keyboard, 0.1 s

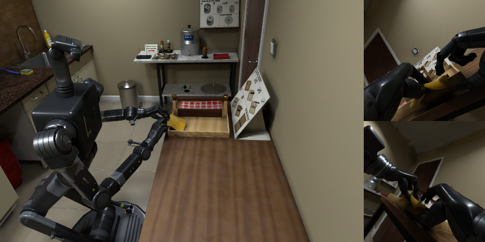R -140 785 1181, 44 37 82, 25 -93 28, 36, tips 15 21 125, 24 72 126, 6 72 125, -10 40 66, -21 39 59. L -121 774 1254, 82 58 -3, -57 82 3, 0, tips 14 -37 126, 24 -48 125, 7 -52 127, -10 -43 56, -22 -42 51. Base. Camera 833, -2 54 84, 100 4 0

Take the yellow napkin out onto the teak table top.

R> d3 f1 w5 x4
